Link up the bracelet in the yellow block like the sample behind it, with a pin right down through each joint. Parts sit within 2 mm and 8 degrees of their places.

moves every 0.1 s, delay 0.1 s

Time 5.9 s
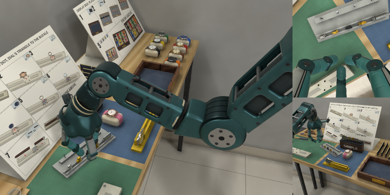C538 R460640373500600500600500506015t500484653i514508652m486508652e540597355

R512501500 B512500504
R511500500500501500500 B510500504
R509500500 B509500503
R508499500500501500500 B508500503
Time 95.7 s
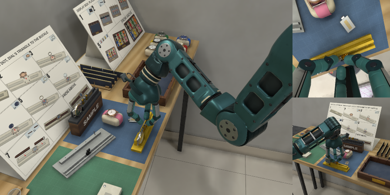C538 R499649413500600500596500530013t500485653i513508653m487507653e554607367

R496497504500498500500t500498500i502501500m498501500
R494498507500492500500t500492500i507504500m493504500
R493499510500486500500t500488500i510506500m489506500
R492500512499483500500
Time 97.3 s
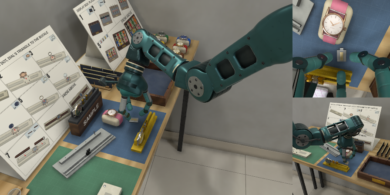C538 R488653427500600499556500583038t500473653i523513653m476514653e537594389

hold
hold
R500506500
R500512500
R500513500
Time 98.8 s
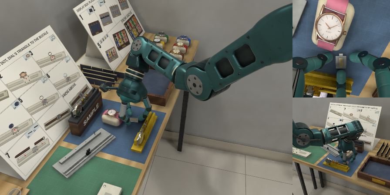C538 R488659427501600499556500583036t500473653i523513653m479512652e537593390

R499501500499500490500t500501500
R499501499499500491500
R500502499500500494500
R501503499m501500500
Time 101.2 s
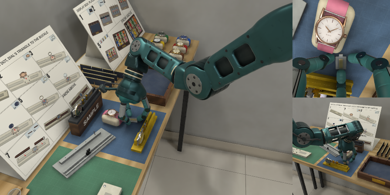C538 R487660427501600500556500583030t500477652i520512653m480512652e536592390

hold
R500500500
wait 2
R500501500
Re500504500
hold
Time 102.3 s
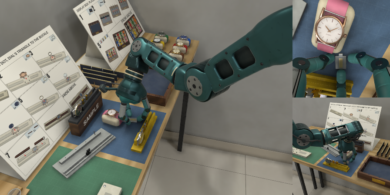C538 R487660427500600500556500583030t500477652i520512652m480512652e537594390

Rt500505500
Rt500505500i496497500m504498500
Rt500501500i499500500m501500500
Rt500503498i495497498m504497498
Rt500504498i494497497m506497497
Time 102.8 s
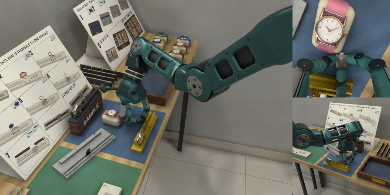C538 R487660427500600500556500583022t500482653i517510653m482510653e537594390

R500500500t500505498i493496497m506496497
R500494500e500493500
R500487500e500484500
R500481500e500479500
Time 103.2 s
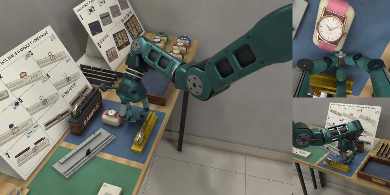C538 R487658427500600500556500583015t500484652i514508651m487508651e537593390

R500481500i497498498e500480500
R500486500e500485500
R500494500
hold
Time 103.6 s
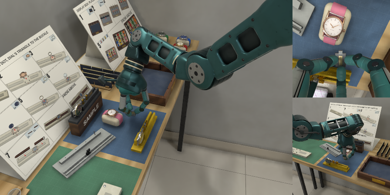C538 R487651427500600500556500583015t500484652i514508651m487508651e537585390

hold
hold
hold
R500499498
R500498495
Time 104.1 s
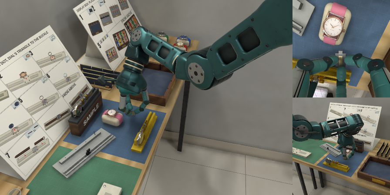C538 R487651427500600500556500583015t500484652i514508651m487508651e537585390

R501499491
R500500489
R499500485
R497499482
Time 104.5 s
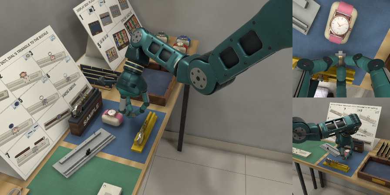C538 R487651424500600500556500583015t500484652i514508651m487508651e538587387

R494499476500498500500
R490500472500495500500
R488500470500489500500
R487500470500484500500
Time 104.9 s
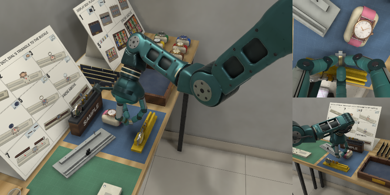C538 R485651414500600500553500585015t500484652i514508651m487508651e539590380

R486500470499482500500
R485500470499481500500
R485500472500481500500
R484501473500481500500
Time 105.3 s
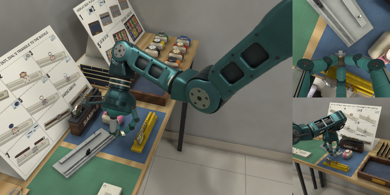C538 R480651403500600500533500595015t500484652i514508651m487508651e535591376

R483501473499481500500
R483501473499481500500
R482502474500481500500
R482503474500482500500
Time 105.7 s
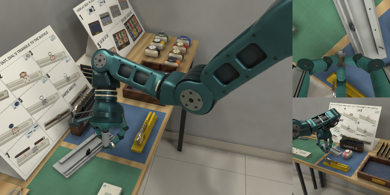C538 R473651391500600500504500600015t500484652i514508651m487508651e528588373

R481504475500481500500
R481506476500482500500
R483507481499488500500
R487507486499494500500
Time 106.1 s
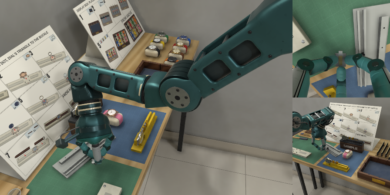C538 R465653379501600500476500597015t500484652i514508651m487508651e518583370

R491507491
R495507494500499501500
R497506497
R499506498
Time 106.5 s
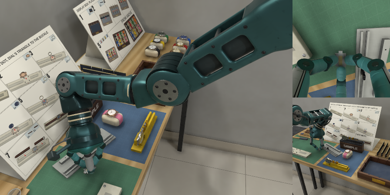C538 R459656374501600499468501595015t500484652i514508651m487508650e513579369

R499503499
hold
hold
hold
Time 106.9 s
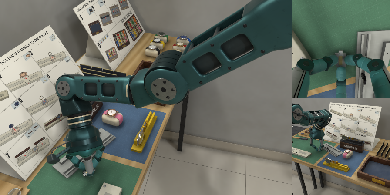C538 R459658373500600500467500595015t500484652i514508651m487508650e512578369

R499501501
R498503502
R498503502
R499502501
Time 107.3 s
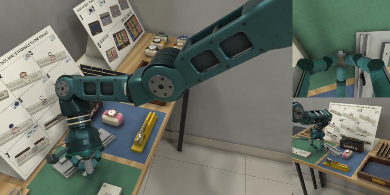C538 R458659373500600500467500595015t500484652i514508651m487508650e510576369

hold
R500500500
hold
hold
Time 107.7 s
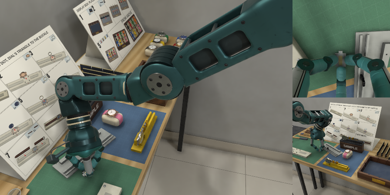C538 R458659374500600499467500595015t500484652i514508651m487507650e510575370

hold
Rt500502499i498499499m501499500
Rt500498500i501501500m498501501
Rt500494501i505503501m494504502
Rt500492501i507504502m492504502
Ri506503501
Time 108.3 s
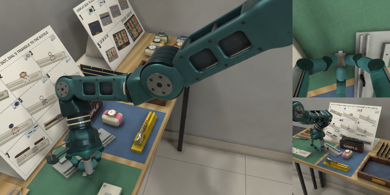C538 R458659374500600499467500595018t500482652i515509651m486508651e510576370

hold
hold
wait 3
R500499500
R500498500
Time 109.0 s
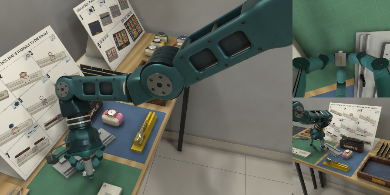C538 R458659374500600499467500595031t500476653i521512652m480512653e510576370

R500498500
R500497500
R501495500
R501493500500501500500
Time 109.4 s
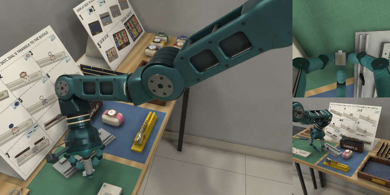C538 R458658374500600500467500595031t500476653i521512652m480512653e510576369

R500492499500503500500
R500490499500506499500
R500489499500511499500
R501490499500515499500
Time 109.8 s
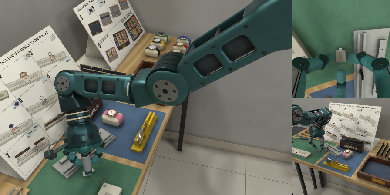C538 R458654373500600500472500596031t500476653i521512652m479512653e513579369

R502490498500517500500
R502491498500518500500
R502491498500518499500
R502490498500518499500
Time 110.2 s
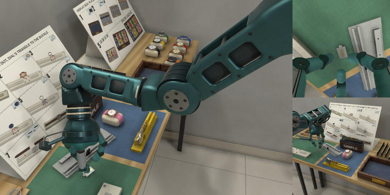C538 R459650373501600499496501600031t500476653i521512652m479512653e519584367

R502490498500518500500
R502491497499518500500
R502491497500517499500
R502491497500517499500
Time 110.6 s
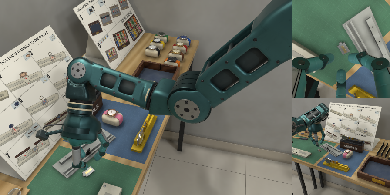C538 R460646372502600499523501597031t500476653i521512652m479512653e524588365

R503491496500518499500
R503491496500518500500
R503492497500516500500
R503494497500513499500
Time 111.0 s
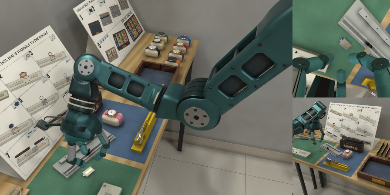C538 R461642370502600498548501588031t500476653i521512652m479512653e529592363

R501495498500510499500
R500497498500507500500
hold
hold
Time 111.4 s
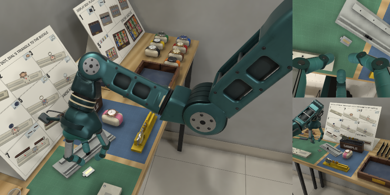C538 R461640369503600497561500579031t500476653i521512652m479512653e532593362

hold
Rt500503500i500500501
Rt500518500i500500505m502499503
Rt500538495i501500508m503498507
Rt500550485i495497508m503498508
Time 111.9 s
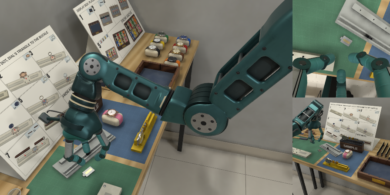C538 R461640369503600498562500579029t500481653i521512654m479512653e532593362

Rt500539485m504497505
Rt500522488m505497501
Rt500508494i495497500m505497500
Rt500501499i497498499m504498499
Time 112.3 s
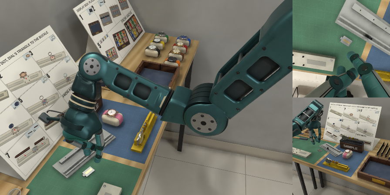C538 R461640369503600498562500579031t500528641i519511662m482511661e532593362

Rt500493505i490494491m510494490
Rt500483511i495497475m507496475
Rt500477512i503502458m498501460
Rt500475511i509505463m489506461
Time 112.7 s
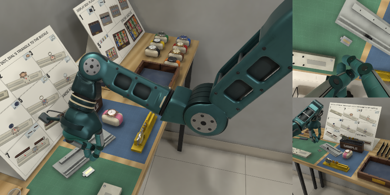C538 R461640369503600498562500579015t500528641i509505658m492505656e532593362

Rt500478510
Rt500480511i501500484m498501486
Rt500493502i502501494m498501496
Ri502501496
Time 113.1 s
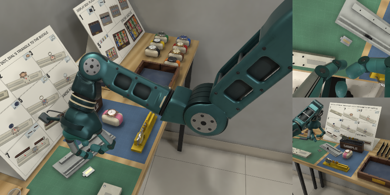C538 R461640369503600498562500579010t500504651i515509618m484509615e532593362

Rm499500498
hold
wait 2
R501503500
R501506500
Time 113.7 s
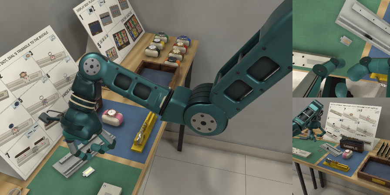C538 R461640369503600498562500579010t500500652i517510613m483510613e532593362

R501511500
R501517500
R501526500
R501532501
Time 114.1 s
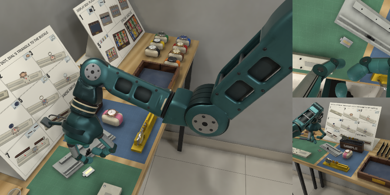C538 R462644369503600498562500579010t500500652i517510613m483510613e533594361

R501528500
R500520500
R500513500
R500508500
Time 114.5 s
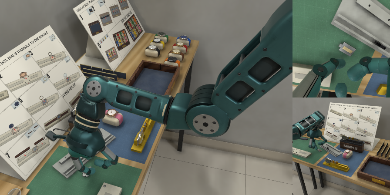C538 R462656369503600497562500579010t500500652i517510613m483510613e533594361

hold
hold
R500500500
hold
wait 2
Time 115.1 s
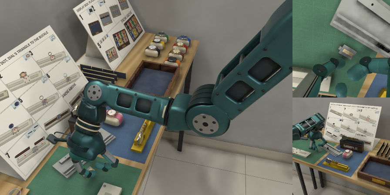C538 R462658369503600498562500579010t500500652i517510613m483510613e533594361

R499500500
R499501500
hold
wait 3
R500499499
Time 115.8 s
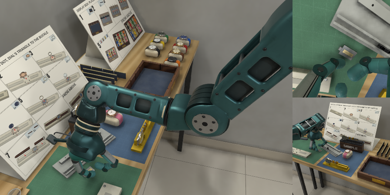C538 R462658369503600498562500579010t500500652i517510613m483510613e533594361

hold
hold
hold
R500501500
R500502500
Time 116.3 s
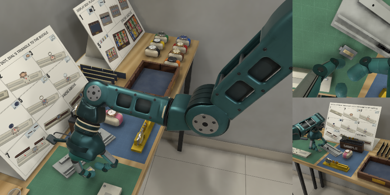C538 R462658369503600498562500579010t500500652i517510613m483510613e533594361

R500502500
R500502500
R500502500
R500502500
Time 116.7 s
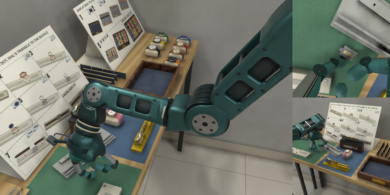C538 R462659369503600498562500579010t500500652i517510613m483510613e533594361

R500502500
R500502500
R500502500
R500500500
Rt500499501
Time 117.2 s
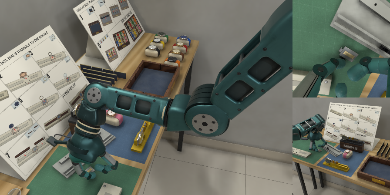C538 R462660369502600498562500579010t500501652i517510613m483510613e533593361

hold
hold
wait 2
R500500502
R499499503
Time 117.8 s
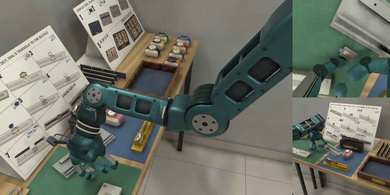C538 R462660369503600498562500579010t500500652i517510613m483510613e533593361

R498499504
R497499504
R496500504
R496500503
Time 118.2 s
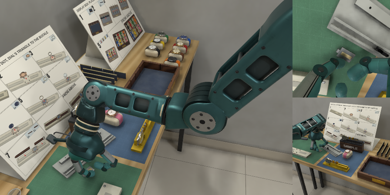C538 R461660370503600498562500579010t500500653i517510613m483510613e532593362

R497500502
R496500502
R496500503
R496500503
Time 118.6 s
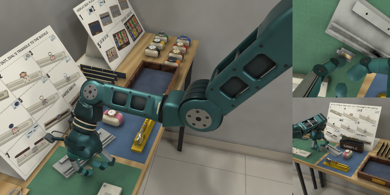C538 R459660372503600498562500579010t500500653i517510613m483510613e530592363

R496500503
R496500503
R497500503
R497500502
